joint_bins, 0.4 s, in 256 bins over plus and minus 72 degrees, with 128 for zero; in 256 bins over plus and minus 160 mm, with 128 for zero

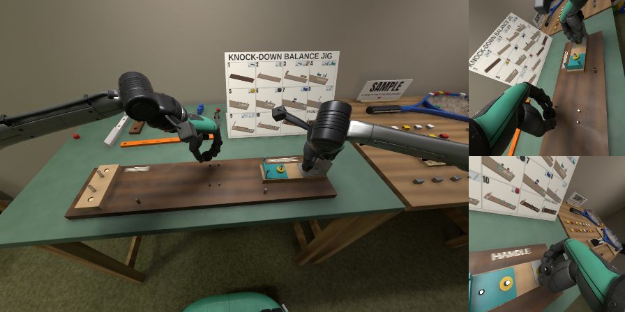R joints 82 65 -79 130 -133 102 -76, 450 -252 74, 1 0 -100, 72 -70 1, 22, tips 15 28 124, 24 64 125, 6 66 125, -10 42 56, -22 42 51. L joints 92 47 -83 116 75 -60 21, 472 34 107, 0 1 -100, -64 77 1, 23, tips 16 -27 125, 24 -64 125, 7 -66 126, -10 -41 61, -21 -40 56. Torso joints 231. Base. Head -5 38. Camera 146 -8 433, 69 -7 -72, -9 -100 1

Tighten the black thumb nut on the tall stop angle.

128 128 128 128 128 128 128 55 127 119 130 129 132 129 128 135 130 128 128 128 128 128 128 128 128 128 128 128 128 128 21 128 128 128 128 128 128 128 128 128 128 128 128 128 128 128 128 128 128 128 128 128
